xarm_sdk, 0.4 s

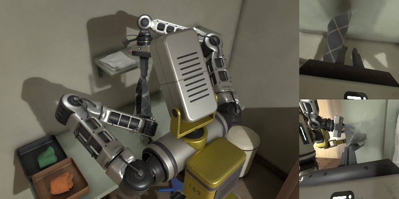R 399 -96 379, -27 25 -93, 96 6 -26, 2. L 363 -23 162, 75 -31 -59, 38 92 0, 21. Base. Camera -303 468 917, 61 -52 -60, -65 -76 0
right.set_servo_cartesian([399.4, -95.8, 379.0, -164.3, -14.6, 89.3])
right.set_gripper_position(15)
left.set_servo_cartesian([362.7, -23.0, 162.0, -180.0, 54.0, 157.5])
left.set_gripper_position(162)
base.move(0.0, 0.0, 0.0)

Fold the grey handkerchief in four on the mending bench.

right.set_servo_cartesian([399.3, -95.9, 379.1, -164.3, -14.6, 89.3])
right.set_gripper_position(41)
left.set_servo_cartesian([380.1, -32.9, 159.0, -180.0, 54.0, 157.0])
